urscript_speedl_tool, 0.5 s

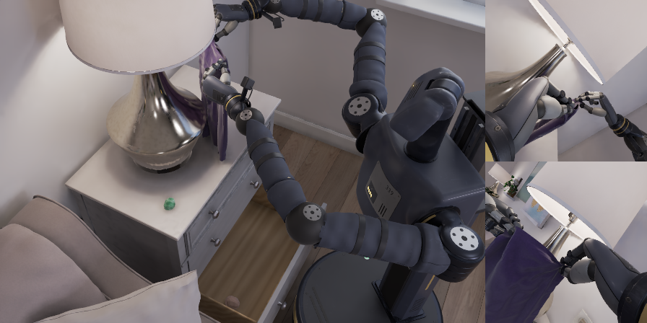R -93 885 1254, -63 73 -27, -67 -69 -29, 0, tips 18 42 124, 25 52 126, 6 46 124, -10 43 56, -22 42 51. L -53 878 1126, 12 3 99, 99 8 -12, 0, tips 14 -40 126, 25 -48 125, 6 -51 127, -10 -43 56, -22 -42 51. Camera 2007, 1 75 66, 100 -1 0

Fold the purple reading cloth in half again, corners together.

speedl(in_tool([0.003, -0.082, 0.000, 0.24, 0.00, 0.00]), a=5) # right
rq_move(255) # right
set_thumb([0.000, 0.000, 0.000]) # right
set_index([0.000, 0.000, 0.000]) # right
set_middle([0.000, 0.000, 0.000]) # right
set_ring([0.000, 0.000, 0.000]) # right
set_little([0.000, 0.000, 0.000]) # right
speedl(in_tool([-0.047, 0.055, 0.030, -0.05, -0.05, -0.01]), a=5) # left
rq_move(255) # left
set_thumb([0.000, 0.000, 0.000]) # left
set_index([0.000, 0.000, 0.000]) # left
set_middle([0.000, 0.000, 0.000]) # left
set_ring([0.000, 0.000, 0.000]) # left
set_little([0.000, 0.000, 0.000]) # left
